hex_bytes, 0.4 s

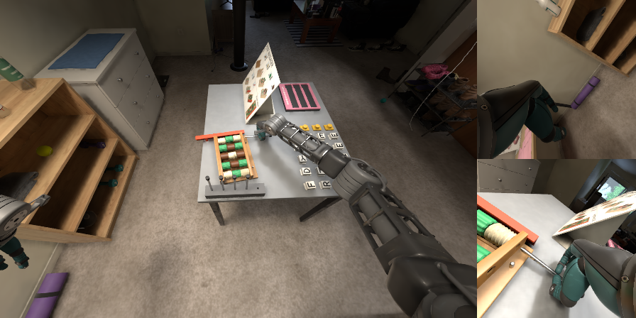R 117 681 582, -3 100 -1, -19 0 98, 0, tips 18 36 106, 19 54 107, 7 45 65, -10 42 58. L -604 509 -9, 2 87 -49, 100 2 7, 21, tips 15 -21 124, 15 -72 125, 7 -44 74, -10 -41 66. Base. Head -20 57. Camera 694, 0 84 54, 100 0 0

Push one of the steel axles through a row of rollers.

87B807808800800800FFF800800800800800800800800800800800800800800800800800800C79800800800800800800800800800800800800800800800800800
